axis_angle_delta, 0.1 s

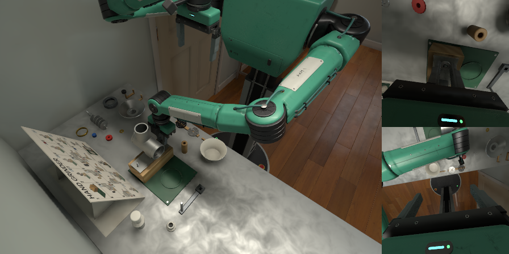R 419 -70 511, 0 0 -100, 0 -100 0, 110. L 541 -142 110, 9 1 -100, 0 100 1, 21. Base. Camera 890 289 864, -50 -39 -77, -64 77 2

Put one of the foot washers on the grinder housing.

right position: 0.0 0.0 0.0
left position: -0.1 0.0 -0.2; rotation: -0.84 0.53 0.06 0.1; gripper: 0.0
base: 0.0 0.0 0.0
